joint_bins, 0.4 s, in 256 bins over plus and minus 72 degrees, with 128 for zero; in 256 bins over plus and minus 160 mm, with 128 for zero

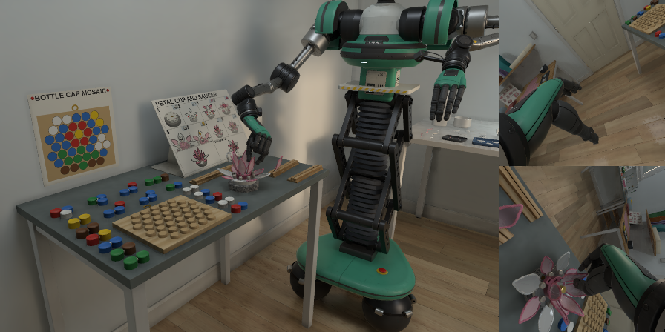R joints 40 21 -23 57 64 -66 -101, 603 -199 105, 41 -7 -91, -1 100 -8, 8, tips 15 30 125, 15 63 126, 7 44 74, -10 40 66, -21 39 59. L joints 12 93 -28 136 36 -52 69, 415 292 277, 14 1 -99, -99 -4 -14, 96, tips 15 12 123, 21 -106 124, 4 -106 125, -13 -107 122, -28 -104 102. Torso joints 359. Base. Camera 1564 438 476, -78 -53 -32, -57 82 1

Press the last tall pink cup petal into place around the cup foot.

124 132 128 145 126 123 141 28 128 126 128 128 129 128 128 128 128 128 128 128 128 128 128 128 128 128 128 128 128 128 255 128 128 128 128 128 128 128 128 128 128 128 128 128 128 128 128 128 128 128
